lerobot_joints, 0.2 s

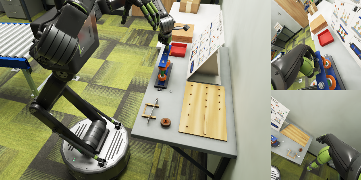R joints 126 37 -70 102 -87 109 -114, 405 -135 1281, 0 0 -100, 100 0 0, 96, tips 15 -12 123, 21 106 124, 4 106 125, -13 107 122, -28 104 102. L joints 108 39 -118 102 86 -105 158, 455 283 945, 1 -1 -100, 16 -99 1, 11, tips 17 -28 107, 17 -65 108, 6 -44 74, -10 -40 66, -21 -40 59. Torso joints 403. Base. Camera 595 -816 1599, -22 71 -67, 96 27 -3
{"right_j1.pos": 126.0, "right_j2.pos": 36.8, "right_j3.pos": -70.3, "right_j4.pos": 102.3, "right_j5.pos": -86.7, "right_j6.pos": 108.9, "right_j7.pos": -114.1, "right_grip.pos": 100, "right_thumb_x.pos": 15.0, "right_thumb_y.pos": -12.0, "right_thumb_z.pos": 123.1, "right_index_x.pos": 21.1, "right_index_y.pos": 105.6, "right_index_z.pos": 124.2, "right_middle_x.pos": 4.0, "right_middle_y.pos": 106.2, "right_middle_z.pos": 125.3, "right_ring_x.pos": -12.5, "right_ring_y.pos": 106.7, "right_ring_z.pos": 121.6, "right_little_x.pos": -28.1, "right_little_y.pos": 104.4, "right_little_z.pos": 102.2, "left_j1.pos": 107.7, "left_j2.pos": 38.9, "left_j3.pos": -117.6, "left_j4.pos": 102.0, "left_j5.pos": 86.4, "left_j6.pos": -105.5, "left_j7.pos": 157.8, "left_grip.pos": 11, "left_thumb_x.pos": 17.1, "left_thumb_y.pos": -28.5, "left_thumb_z.pos": 106.7, "left_index_x.pos": 17.5, "left_index_y.pos": -65.3, "left_index_z.pos": 107.6, "left_middle_x.pos": 6.1, "left_middle_y.pos": -43.6, "left_middle_z.pos": 74.2, "left_ring_x.pos": -9.7, "left_ring_y.pos": -40.3, "left_ring_z.pos": 65.8, "left_little_x.pos": -21.1, "left_little_y.pos": -39.6, "left_little_z.pos": 59.3, "t1.pos": 402.6, "forward.pos": 0.0, "left.pos": 0.0, "turn_left.pos": 0.0}

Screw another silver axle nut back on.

{"right_j1.pos": 126.0, "right_j2.pos": 36.8, "right_j3.pos": -70.2, "right_j4.pos": 102.3, "right_j5.pos": -86.6, "right_j6.pos": 108.9, "right_j7.pos": -114.0, "right_grip.pos": 100, "right_thumb_x.pos": 14.9, "right_thumb_y.pos": -11.9, "right_thumb_z.pos": 123.1, "right_index_x.pos": 21.1, "right_index_y.pos": 105.6, "right_index_z.pos": 124.2, "right_middle_x.pos": 3.9, "right_middle_y.pos": 106.2, "right_middle_z.pos": 125.3, "right_ring_x.pos": -12.6, "right_ring_y.pos": 106.7, "right_ring_z.pos": 121.6, "right_little_x.pos": -28.2, "right_little_y.pos": 104.3, "right_little_z.pos": 102.2, "left_j1.pos": 108.8, "left_j2.pos": 37.0, "left_j3.pos": -119.7, "left_j4.pos": 98.6, "left_j5.pos": 91.3, "left_j6.pos": -105.3, "left_j7.pos": 162.0, "left_grip.pos": 11, "left_thumb_x.pos": 17.1, "left_thumb_y.pos": -27.7, "left_thumb_z.pos": 107.3, "left_index_x.pos": 17.4, "left_index_y.pos": -65.5, "left_index_z.pos": 107.3, "left_middle_x.pos": 6.0, "left_middle_y.pos": -43.8, "left_middle_z.pos": 74.5, "left_ring_x.pos": -9.7, "left_ring_y.pos": -40.3, "left_ring_z.pos": 66.0, "left_little_x.pos": -20.8, "left_little_y.pos": -39.6, "left_little_z.pos": 59.3, "t1.pos": 402.7, "forward.pos": 0.0, "left.pos": 0.0, "turn_left.pos": 0.0}
